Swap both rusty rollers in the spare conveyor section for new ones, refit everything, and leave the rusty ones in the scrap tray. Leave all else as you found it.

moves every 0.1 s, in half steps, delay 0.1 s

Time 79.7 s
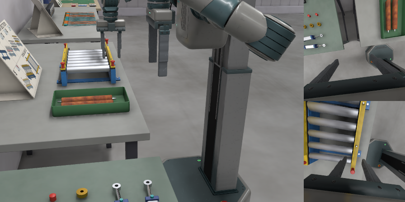C523 R457608648499600499598501520060e438533728 L509574496500600500480500598128e581545473

R476500634
R476498634
R476498636
R474498636e593504623
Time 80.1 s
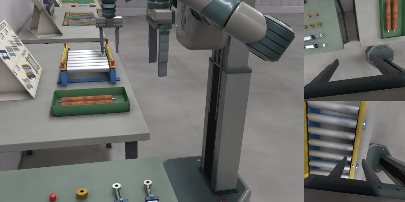C523 R452608670500600499598501520060e449533753 L509574496500600500480500598128e581545473

R476500636e599502613
R474498636
R476500636
R474498636
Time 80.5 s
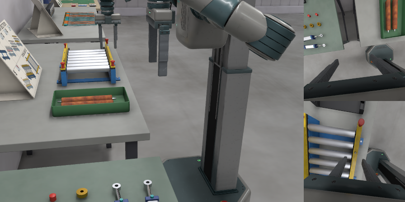C523 R448608693500600499598500520060e466534774 L509575496500600500480500598128e582545473

R474500634
R477500622
R480500608
R484500585
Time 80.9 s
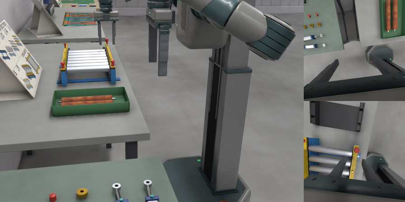C523 R443608715500600499598500520060e485536788 L509574496500600500480500598128e582545473

R489500565
R495500540
hold
hold
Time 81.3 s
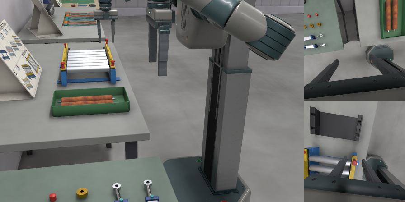C523 R441608725500600499598500520060e494537793 L509574496500600500480500598128e582545473

hold
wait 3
R500498500
hold
hold
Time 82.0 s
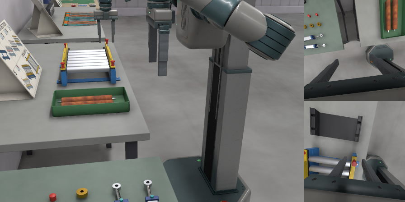C523 R441608726500600500598500520060e494537793 L509574496500600500480500598128e581545473

R502498500
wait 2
R504500496
R505500492
R505500490
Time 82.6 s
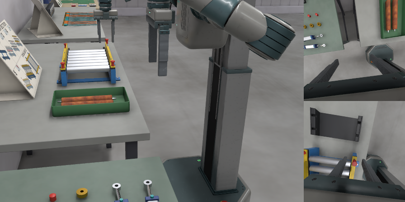C523 R441608725500600500598500520060e494537793 L509574496500600500480500598128e581545473

R504498494
hold
hold
R502498502500500500460
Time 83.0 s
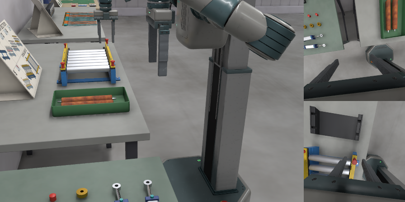C523 R442608724500600500598500520060e493537792 L509574496500600500480500598128e581545473

R502498502500500500460
R500498502500500500460
R500498500500500500476
hold
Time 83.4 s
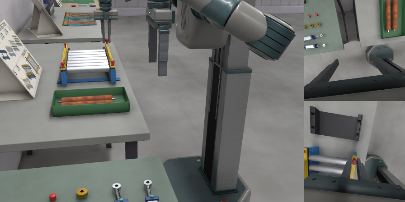C523 R442608724500600500598500520019e493537792 L509574496500600500480500598128e581545473

R502500500
hold
R502504500
R502510500
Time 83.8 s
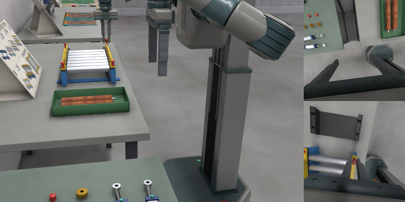C523 R442608724500600500598500520018e493537792 L509574496500600500480500598128e581545473

R502518500
R502524500
R502528500
R502526500
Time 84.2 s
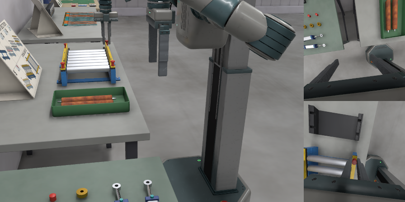C523 R442610724500600500598500520018e492537792 L509574496500600500480500598128e581545473

R502528500e496500498
R502524502
hold
hold
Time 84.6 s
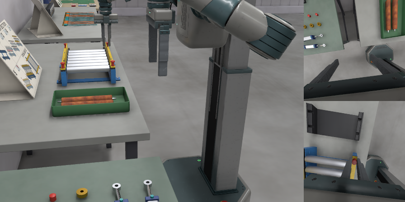C523 R442613724499600500598501520018e492537792 L509574496500600500480500598128e582544473

hold
hold
R502512502500500500523
hold
hold
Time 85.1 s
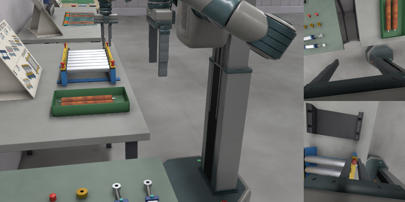C523 R442614724500600500598500520042e492538792 L509575496500600500480500598128e582544473

hold
hold
R502498500
hold
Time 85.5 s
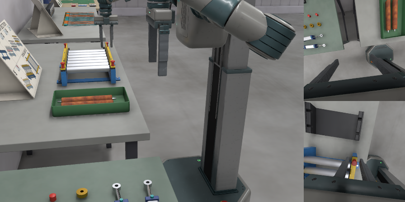C523 R442614724500600500598500520041e492538792 L509574496500600500480500598128e582544473

hold
hold
R502470500
R502438500500500500540
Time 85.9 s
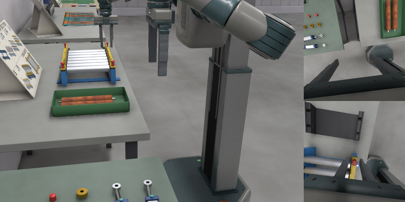C523 R442615724500600500598500520041e492538792 L509574496500600500480500598128e582544473

R502398500500500500540
R502376500500500500540
R502362502500500498526
R502362502
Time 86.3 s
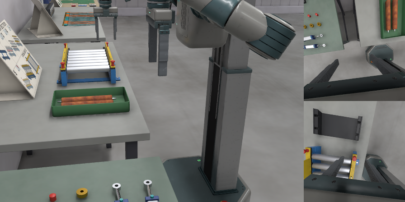C523 R442601724499600500598501520083e493535792 L509574496500600500480500598128e582544473

R502380502e487464491
R502408500500500500500
R502444500
hold
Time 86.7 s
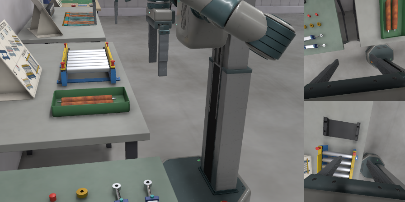C523 R442580724500600500598500520100e491529791 L509575496500600500480500598128e582545473

hold
R502498502
hold
hold
